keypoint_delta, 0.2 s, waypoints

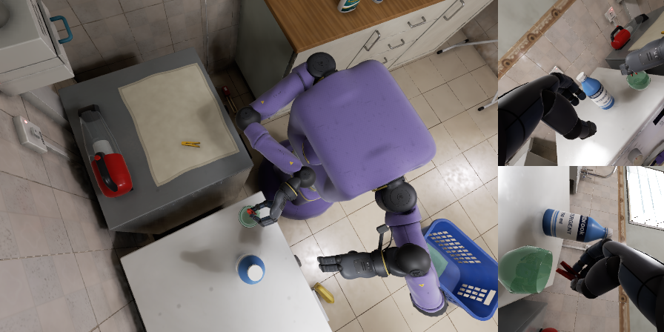R 124 870 81, -89 46 -7, -6 -26 -96, 10, tips 17 27 105, 26 52 106, 7 52 106. L 320 748 -59, -26 96 -5, 95 26 19, 44, tips 17 -10 105, 26 -70 107, 7 -70 107. Camera 990, 11 96 27, 99 -12 0

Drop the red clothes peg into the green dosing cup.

R500500501499497490500502509t502519493i500487494m500492497 L500500500504501501496499499t500501500i500500500m500500500
